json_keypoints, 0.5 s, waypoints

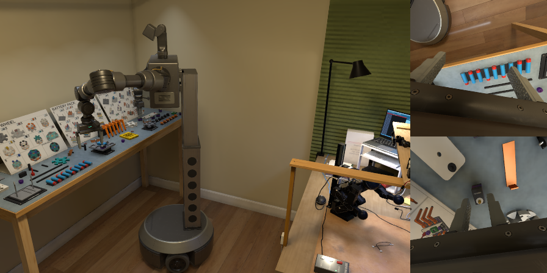R 279 -627 56, 0 0 -100, -49 87 0, 30. L 450 370 203, 0 0 -100, 85 53 0, 110. Base. Camera -3 2101 900, -9 -93 -36, -100 10 0
{"right": {"points": [279.4, -626.2, 175.7, 291.2, -648.2, 55.7, 266.6, -604.9, 55.7]}, "left": {"points": [450.1, 370.2, 322.9, 505.1, 404.5, 202.8, 394.7, 335.9, 203.0]}, "base": [0.0, 0.0, 0.000]}

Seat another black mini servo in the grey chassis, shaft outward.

{"right": {"points": [280.0, -626.0, 141.1, 291.3, -647.7, 21.0, 266.6, -604.5, 21.2]}, "left": {"points": [450.2, 370.0, 322.9, 505.1, 404.7, 202.9, 394.7, 336.1, 202.9]}, "base": [0.2, 0.0, 0.000]}
